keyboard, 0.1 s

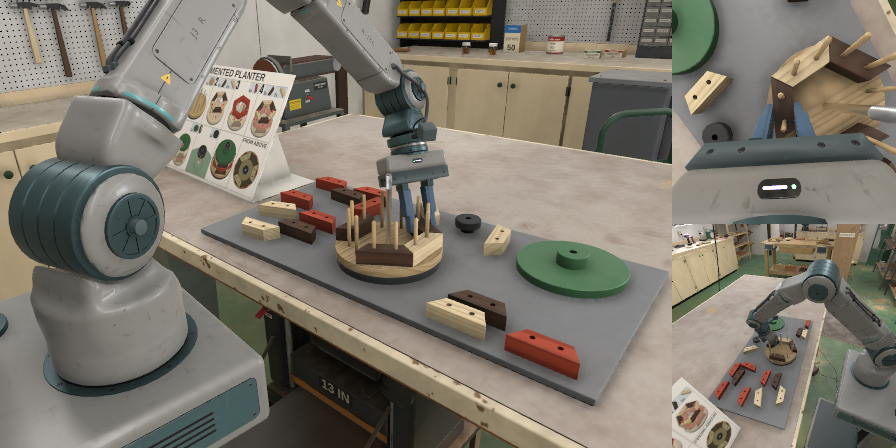R 133 364 798, 13 92 -38, -94 -1 -34, 27. Base. Camera 426, -1 41 91, 100 4 0

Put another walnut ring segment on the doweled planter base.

> z11
